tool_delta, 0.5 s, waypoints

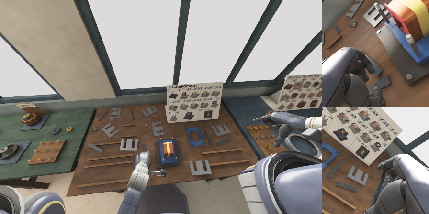R 453 422 224, 0 100 0, -19 0 98, 72, tips 15 -12 123, 15 105 124, 6 43 74, -10 40 66, -21 39 60. L -81 714 166, 0 100 0, 6 0 -100, 16, tips 17 -25 106, 17 -69 108, 7 -44 74, -10 -40 66, -21 -39 59. Base. Camera 1540, 0 76 65, 100 0 0

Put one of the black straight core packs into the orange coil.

R500500500500500500499t500500500i500500500m500500501r500500501l501500500 L460502491500500500501t500500500i500500500m500500500r500500500l500500500 B500500500
